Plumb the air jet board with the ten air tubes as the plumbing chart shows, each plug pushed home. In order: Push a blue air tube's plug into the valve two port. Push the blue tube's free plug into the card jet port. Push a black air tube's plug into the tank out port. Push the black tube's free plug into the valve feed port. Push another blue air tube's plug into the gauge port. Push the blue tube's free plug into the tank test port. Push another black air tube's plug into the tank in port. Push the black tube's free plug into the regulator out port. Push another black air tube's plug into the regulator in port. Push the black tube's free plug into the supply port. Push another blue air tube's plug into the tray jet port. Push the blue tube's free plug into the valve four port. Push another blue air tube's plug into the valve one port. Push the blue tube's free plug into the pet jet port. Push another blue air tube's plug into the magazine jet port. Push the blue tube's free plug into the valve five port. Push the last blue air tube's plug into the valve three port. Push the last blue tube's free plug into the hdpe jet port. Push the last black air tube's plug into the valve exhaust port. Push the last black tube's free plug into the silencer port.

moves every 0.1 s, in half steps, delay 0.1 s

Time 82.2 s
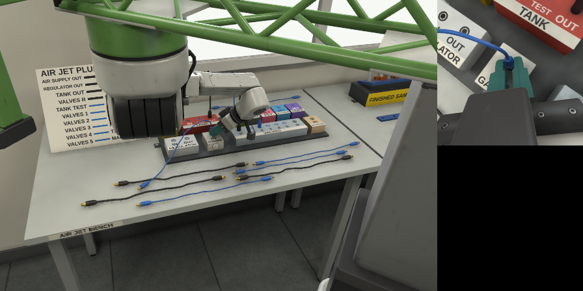C535 R498674524439573531544499590013e468600465

hold
R499498498499500498500
hold
hold
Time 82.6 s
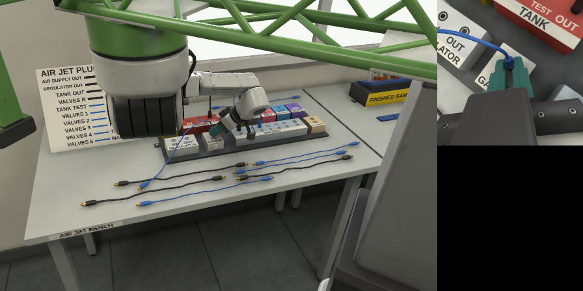C535 R498674524439573531545499589013e467600465

hold
R499498498498498501514
R499498498498498501508
hold
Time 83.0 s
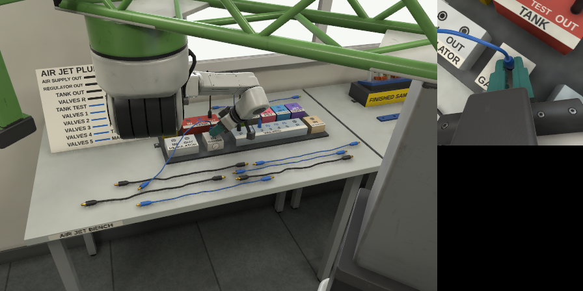C535 R498674524439573530544500590013e468600465

R499498498500500500500
R503496498
R524484485
R545470467499504498500e510486505
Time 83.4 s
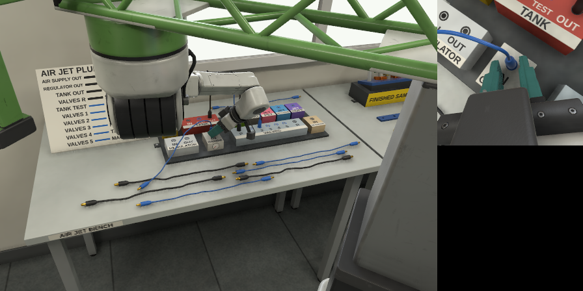C535 R498674523439573530544500590021e468600465

R543464440491516486500e468468509
R525466416484530475500e417466503
R498474407476540470500
R485482405471546469503
